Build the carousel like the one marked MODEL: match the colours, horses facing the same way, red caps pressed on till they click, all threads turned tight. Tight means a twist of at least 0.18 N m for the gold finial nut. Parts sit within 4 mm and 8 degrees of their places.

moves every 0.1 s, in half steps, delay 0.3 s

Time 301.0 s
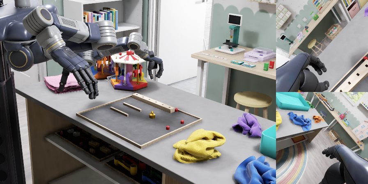C521 R453605537502600500593498463096t515488623i521606624m504606625r487607622l472604602e473579601 L523661741502599511417508444022t515472625i524434626m506434626r490460566l479461560e440641756

L555532409496496496500e537496454
L555532409498496498500
L555532409498496498500
L555532409496496498500
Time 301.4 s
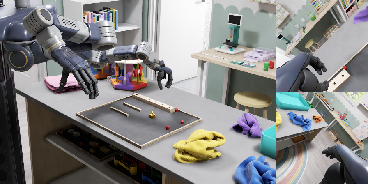C521 R453605537502600500593498463096t515488623i521606624m504606625r487607622l472604602e473579601 L535668721504600509419508441022t515472625i524434626m506434626r490460566l479461560e453640744

L555534411496496498500
L551544419
L547556431498498498500
L534558456
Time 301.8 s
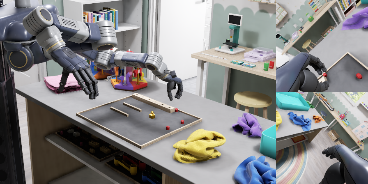C521 R453605536502600500593498463096t515488623i521606624m504606625r487607622l472604602e473579601 L546674700505600507422508439022t515472625i524434626m506434626r490460566l479461560e464637727

L520554480
L514538494500500498500
hold
hold
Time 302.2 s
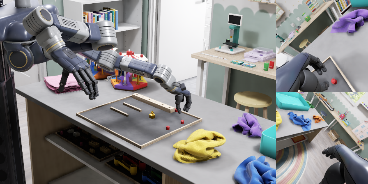C521 R453605536502600500593498463096t515488623i521606624m504606625r487607622l472604602e473579601 L554684685506600506423508437022t515472625i524434626m506434626r490460566l479461560e469633710

hold
L508526502e492514532
L506544502t500494500i500506500m500505500
L506546500i500507500m500506500
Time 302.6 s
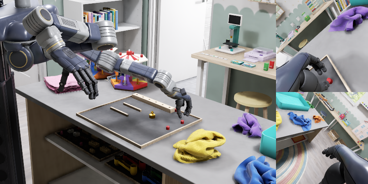C521 R453605536502600500593498463096t515488623i521606624m504606625r487607622l472604602e473579601 L554688685507600505423509437022t515472625i524434626m506434626r490460566l479461560e469634708

L510538500t500494499i500507499m500506499
L510526500t500494499i499507499m500506499
Lt500499500i499502500m500506500
Lt500498499m500501499
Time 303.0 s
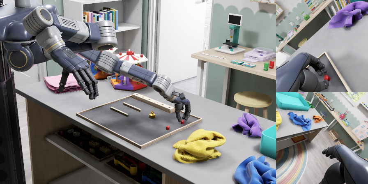C521 R453605536502600500593498463096t515488623i521606624m504606625r487607622l472604602e473579601 L553694685507600506423509437015t515468625i524439626m506438626r490460566l479461560e468635707

Lt501493498i499503499m500502499r500500498l500500498
L512510498t500494498i500502499m500500499r500500497
Lt500496499m500501499l500500497
L512504498t500495499m500502499r500500497
